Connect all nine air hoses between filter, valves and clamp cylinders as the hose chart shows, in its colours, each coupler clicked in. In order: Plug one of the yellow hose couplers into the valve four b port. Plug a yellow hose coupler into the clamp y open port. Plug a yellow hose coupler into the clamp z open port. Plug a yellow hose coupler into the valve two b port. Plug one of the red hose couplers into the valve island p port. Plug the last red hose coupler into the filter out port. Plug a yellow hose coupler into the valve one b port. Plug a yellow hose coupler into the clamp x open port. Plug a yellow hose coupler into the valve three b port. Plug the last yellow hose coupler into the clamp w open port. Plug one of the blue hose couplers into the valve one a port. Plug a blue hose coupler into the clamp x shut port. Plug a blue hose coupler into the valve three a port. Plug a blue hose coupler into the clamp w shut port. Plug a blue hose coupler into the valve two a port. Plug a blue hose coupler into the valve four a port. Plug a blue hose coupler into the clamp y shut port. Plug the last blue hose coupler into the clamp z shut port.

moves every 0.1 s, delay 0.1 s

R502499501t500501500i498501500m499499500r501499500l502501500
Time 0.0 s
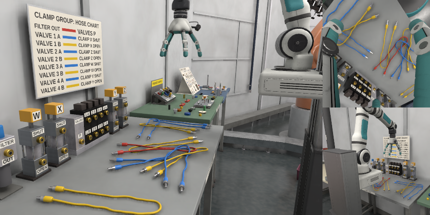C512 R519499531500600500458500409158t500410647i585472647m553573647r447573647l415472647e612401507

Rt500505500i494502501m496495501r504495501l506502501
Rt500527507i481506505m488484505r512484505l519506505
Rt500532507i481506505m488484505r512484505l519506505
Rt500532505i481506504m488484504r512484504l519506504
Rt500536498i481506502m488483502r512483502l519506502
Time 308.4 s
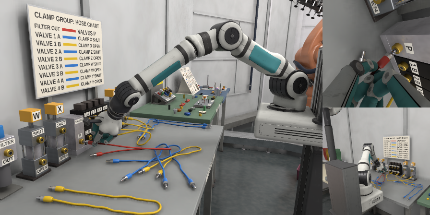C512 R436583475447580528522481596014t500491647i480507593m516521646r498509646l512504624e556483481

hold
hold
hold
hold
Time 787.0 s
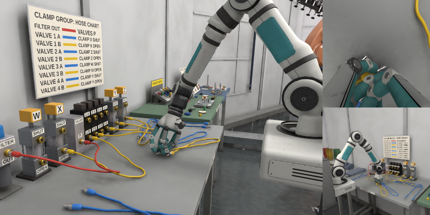C512 R499593475467590470421491561019t500492642i480507593m516521646r490515648l512504624e566454456

R500500500
R499499499
R498498497
R497498495
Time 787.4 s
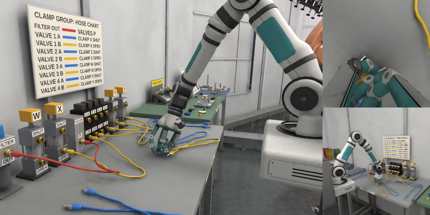C512 R499592475467590470421491561019t500494641i480507593m516521646r487516648l512504624e566454455

R495499493500499500500
R494499492t500496500r502495498
R493499491500498500500t500492500
R493500490500497500500t500489501r503494498
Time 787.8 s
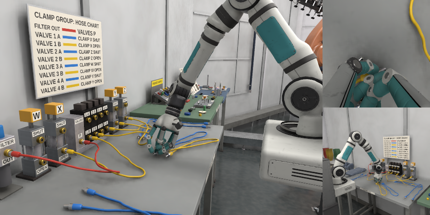C512 R496592472468590470420491559021t500490641i480507593m516521646r487514648l512504624e565454454

R493499490t500494499
R493499491500498500500t500501500
R493499491500497500500t500504502
R493499491t500504503r501499500
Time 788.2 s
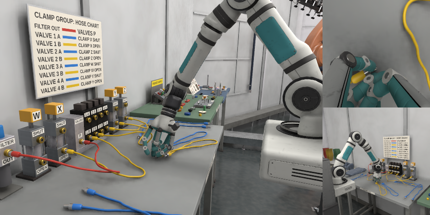C512 R492592467469590469418491556020t500487641i480507593m516521646r489510647l512504624e563455452

R492499491499498500500t500500504
R493499491t500498503
R495500493500499501500
R496501495t500500501
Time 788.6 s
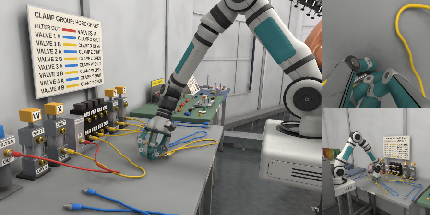C512 R489592464470590468417491554020t500486646i480507593m516521646r490509647l512504624e561455451

R498501497500499500500t500501500
R499501498
Rr500499500
Rr501498500
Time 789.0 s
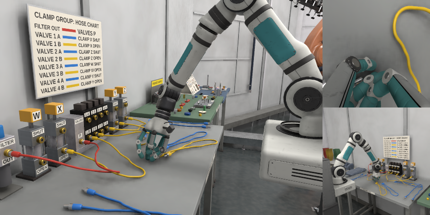C512 R488593463470590468416491554018t500487646i480507593m516521646r491509646l512504624e560456451

Rr501497499
Rr502497499
Rt500497499r495507500
Rr496507500
Rr496508500
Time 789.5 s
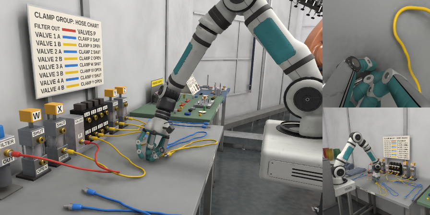C512 R488593462470590468416491554017t500487645i480507593m516521646r492507646l512504624e560456451

Rr496510502
Rr496512502
Rr495512503
Rt500499501r495509503
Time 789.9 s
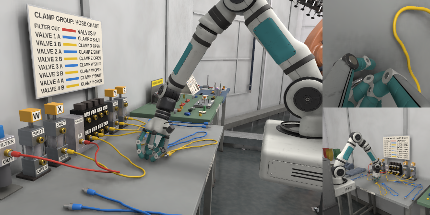C512 R488593462470590468416491554026t500484645i480507593m516521646r488517646l512504624e560456451

Rt500498502r495503504
Rt500498502r497495502
R501500500r498488500
Rr496486499
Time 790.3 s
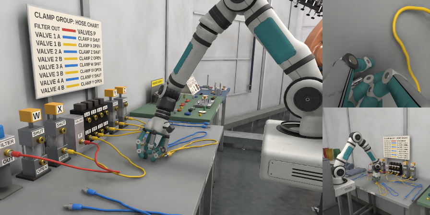C512 R487592463470590468416491554029t500482647i480507593m516521646r488520648l512504624e560456451

Rr497485497
Rr497491498
Rt500502500r502497500
Rr506506502
